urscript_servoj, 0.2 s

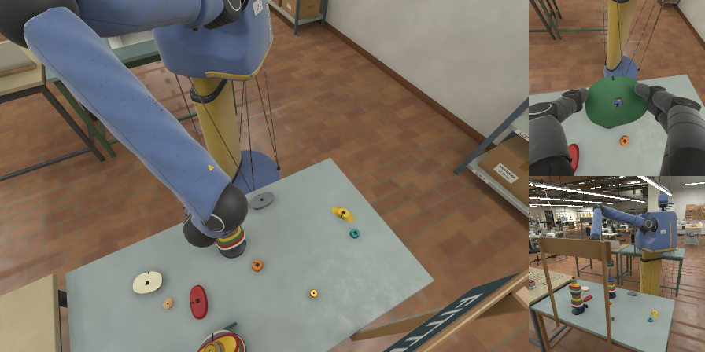R joints 22 114 -60 98 -81 53 38, 219 -758 388, -27 63 -73, 88 48 8, 86, tips 0 -59 176, 15 39 177, -15 61 178. Torso joints 894. Base. Camera 476 -1096 1076, -16 55 -82, 96 27 -1
servoj([0.3840, 1.9851, -1.0554, 1.7032, -1.4216, 0.9252, 0.6645])
rq_move(110)
set_thumb([0.000, -0.059, 0.176])
set_index([0.015, 0.039, 0.177])
set_middle([-0.015, 0.061, 0.178])
set_torso([0.894])
set_base([0.000, 0.000, 0.0000])

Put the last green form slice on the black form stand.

servoj([0.3846, 1.9811, -1.0555, 1.7027, -1.4192, 0.9226, 0.6685])
rq_move(135)
set_thumb([0.000, -0.042, 0.175])
set_index([0.015, 0.038, 0.176])
set_middle([-0.015, 0.040, 0.177])
set_base([0.000, 0.000, 0.0002])
